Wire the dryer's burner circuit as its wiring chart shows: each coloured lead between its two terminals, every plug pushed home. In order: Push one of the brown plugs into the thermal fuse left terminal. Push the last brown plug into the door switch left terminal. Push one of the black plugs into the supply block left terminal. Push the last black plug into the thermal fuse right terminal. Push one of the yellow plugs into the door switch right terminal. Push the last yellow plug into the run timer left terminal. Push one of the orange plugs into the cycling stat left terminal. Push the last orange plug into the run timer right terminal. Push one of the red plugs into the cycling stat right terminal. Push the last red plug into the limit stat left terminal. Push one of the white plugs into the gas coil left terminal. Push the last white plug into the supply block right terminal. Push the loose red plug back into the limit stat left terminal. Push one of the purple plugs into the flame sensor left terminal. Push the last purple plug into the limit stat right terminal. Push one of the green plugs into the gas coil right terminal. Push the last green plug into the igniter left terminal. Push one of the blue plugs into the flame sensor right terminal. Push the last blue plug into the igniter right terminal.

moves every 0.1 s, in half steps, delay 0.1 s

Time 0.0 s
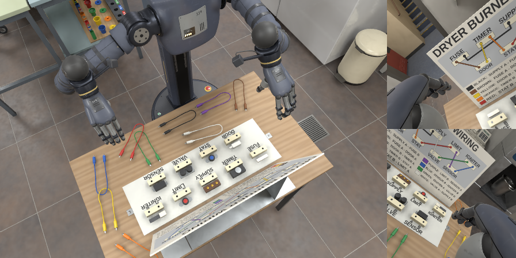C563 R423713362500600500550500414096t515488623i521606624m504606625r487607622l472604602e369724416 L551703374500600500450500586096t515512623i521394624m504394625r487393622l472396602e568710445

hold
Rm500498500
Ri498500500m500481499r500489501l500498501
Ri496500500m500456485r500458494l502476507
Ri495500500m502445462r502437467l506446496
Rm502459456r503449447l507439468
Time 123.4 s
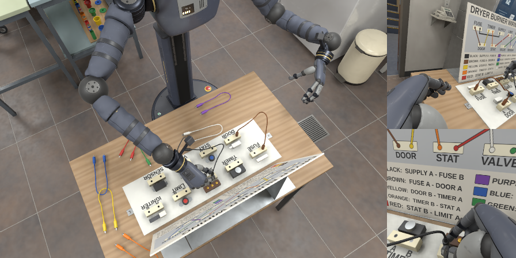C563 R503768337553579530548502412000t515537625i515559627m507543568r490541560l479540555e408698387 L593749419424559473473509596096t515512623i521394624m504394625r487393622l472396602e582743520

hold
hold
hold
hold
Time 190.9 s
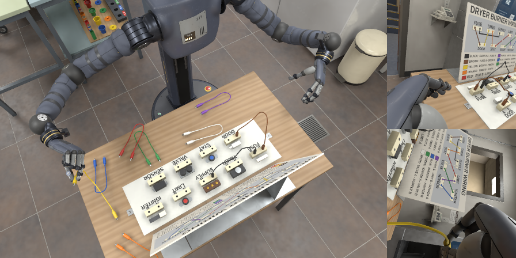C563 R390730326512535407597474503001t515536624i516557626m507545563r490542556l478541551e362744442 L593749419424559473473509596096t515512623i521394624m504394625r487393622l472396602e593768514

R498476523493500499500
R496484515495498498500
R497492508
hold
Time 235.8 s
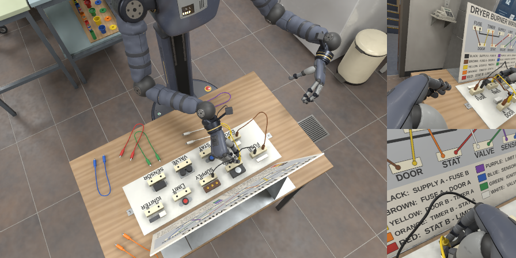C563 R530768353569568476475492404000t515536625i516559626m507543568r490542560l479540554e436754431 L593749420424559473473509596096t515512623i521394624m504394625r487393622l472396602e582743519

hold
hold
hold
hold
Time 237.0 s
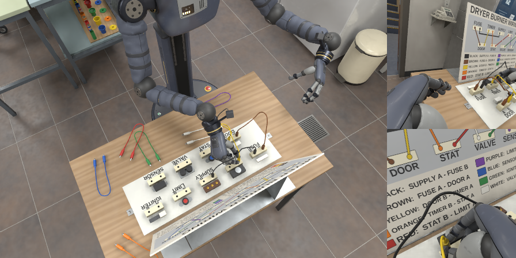C563 R529769353567572484475503403000t515536625i516559626m507543568r490542560l479540554e437753428 L593749419424559473473509596096t515512623i521394624m504394625r487393622l472396602e582744519

hold
hold
hold
R500506500
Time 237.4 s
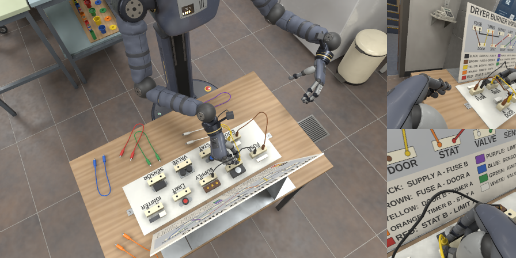C563 R529770353568572485475503403000t516537625i516558626m507543568r490542560l479540554e437753428 L593749420424559473473509596096t515512623i521394624m504394625r487393622l472396602e582743519

R498512501
R498512501t500506498r500500501
hold
Rt499504498
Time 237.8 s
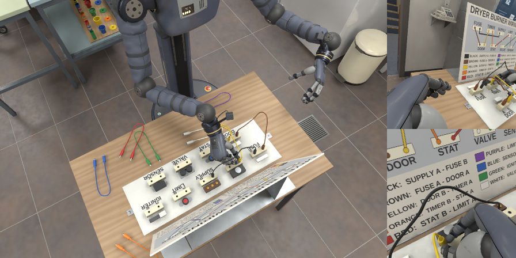C563 R529772353568572485475503403000t516540624i516555624m507543568r490542560l479540554e437753429 L593749420424559473473509596096t515512623i521394624m504394625r487393622l472396602e582744519

Rt499501499i500497499m500500499r500500499
Ri500498500
hold
Rm500500501
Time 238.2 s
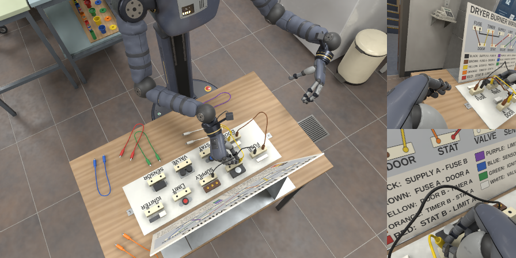C563 R529772353568572485475503403000t515540623i516553625m507543567r490542560l479540554e437753429 L593749420424559473473509596096t515512623i521394624m504394625r487393622l472396602e582744519

Rt500501500r500500501
Rt500498501i500502500m500500502r500500502l500500502
Rt500493501i499507500m500500505r500498503l501498503
Rt500491501i499510501r500498504l501498503
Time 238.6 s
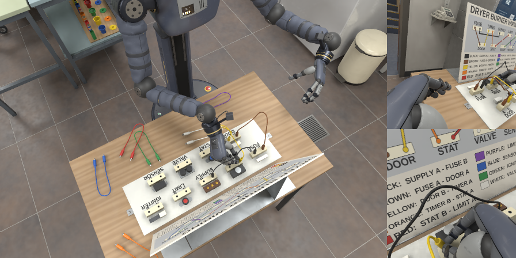C563 R529772353568572485475503403000t515539624i516554625m507543569r490541561l479540555e437753429 L593749420424559473473509596096t515512623i521394624m504394625r487393622l472396602e582744519

Rt500492501m499500505l500499503
Rr500500502
Rr500500502
Rr500501501
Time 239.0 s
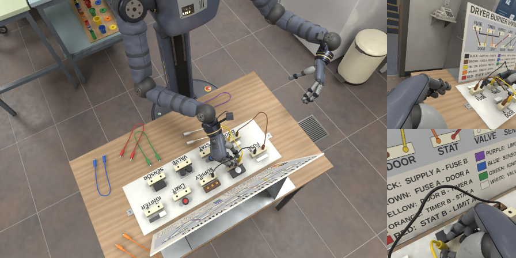C563 R529772353568572485475503403008t515530625i516563626m506543575r490540565l479539559e437753429 L593749420424559473473509596096t515512623i521394624m504394625r487393622l472396602e582744519

Rl500500501
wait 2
R502500499
R504498498
hold
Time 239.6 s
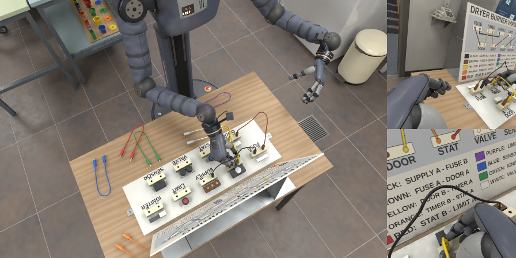C563 R529772353568572485475503403008t515530625i516563626m506543575r490541566l479539560e437753429 L593749420424559473473509596096t515512623i521394624m504394625r487393622l472396602e582744519

hold
hold
Rt500506500i500495500
hold
Rt500506500i500494500
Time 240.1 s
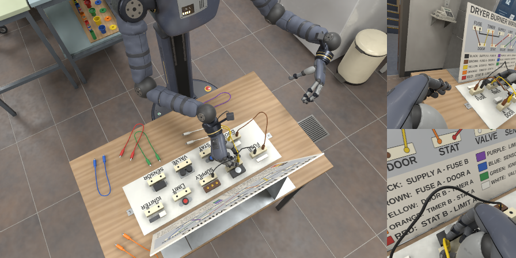C563 R529772353568572485475503403005t515532625i516561626m506543575r490541566l479539560e437753429 L593749420424559473473509596096t515512623i521394624m504394625r487393622l472396602e582744519

Rt500500499i501494500
Rt500504499i500497499
Rt500509497i501492497m500500498r500500499l500501499
Rt501512497i501491496m501500497r500500497l501500497
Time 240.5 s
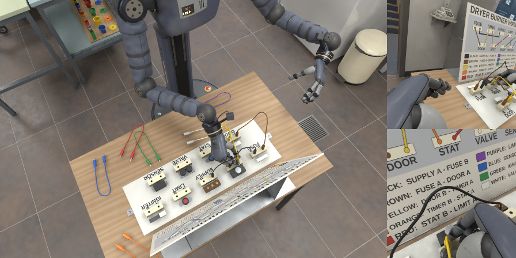C563 R529772352568572485475503403002t515533625i516557626m506543575r490541566l479539560e437753429 L593749420424559473473509596096t515512623i521394624m504394625r487393622l472396602e582744519

hold
Rm500500497r500500497l501500497
Rm500500497r500500497l500500497
R500500500m500500497
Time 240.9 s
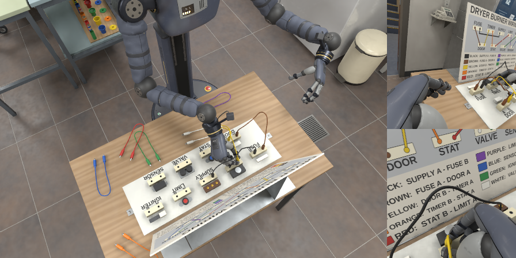C563 R529772353568572485475503403000t515535625i516557625m506544570r490540561l479539555e437753429 L593749420424559473473509596096t515512623i521394624m504394625r487393622l472396602e582744519

Rm500500497r500500497l500500498
hold
Rm500500497r500501497l500501498
hold
R502500499501500506500m500500497
R504498498505500515500e510488475
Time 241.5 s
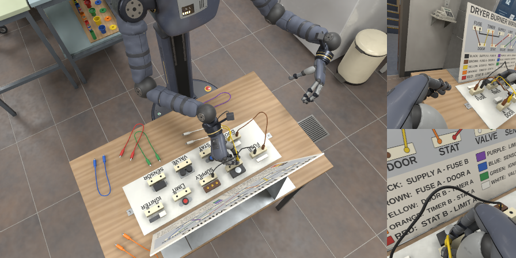C563 R529772353566573485475503403001t515535625i516557625m507544566r490541558l479540552e438753428 L593749420424559473473509596096t515512623i521394624m504394625r487393622l472396602e582744519

R508498498508500521500m500501498r500501499l500501499e512478456
R507498497507500523500
R505500497505500520500e517482472
R502504499
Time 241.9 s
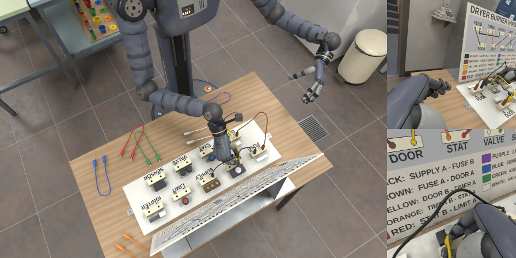C563 R531772352555583489474504403001t515535625i516557625m507545564r490542557l479541552e441749421 L593749419424559473473509596096t515512623i521394624m504394625r487393622l472396602e582744519

R499506498
R497508499
hold
R499506498
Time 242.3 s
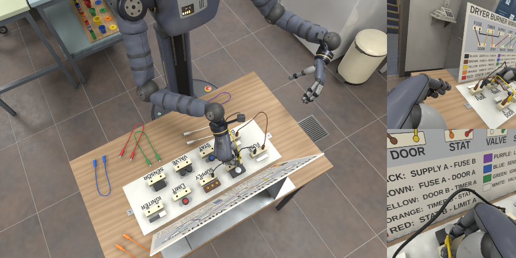C563 R530772352554583489474504403001t515535625i516557625m507545564r490542557l479541552e441748420 L593749420424559473473509596096t515512623i521394624m504394625r487393622l472396602e582743519

hold
hold
hold
hold
